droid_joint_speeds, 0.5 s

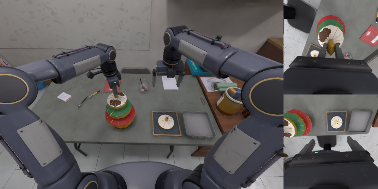R joints -30 23 -11 79 -15 86 22, 464 -133 409, 0 0 -100, 0 -100 0, 110. L joints -5 30 19 82 -29 79 -37, 495 135 337, 0 0 -100, 92 38 0, 27. Torso joints 530. Base. Camera 51 -2 802, 66 -2 -75, -3 -100 0

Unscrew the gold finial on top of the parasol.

[0.00, 0.00, 0.00, 0.00, 0.00, 0.00, 0.00, 0.00, -0.28, -0.03, -0.42, 0.00, 0.19, -0.06, 1.96, 1.00, 0.000, 0.000, 0.000, 0.000]
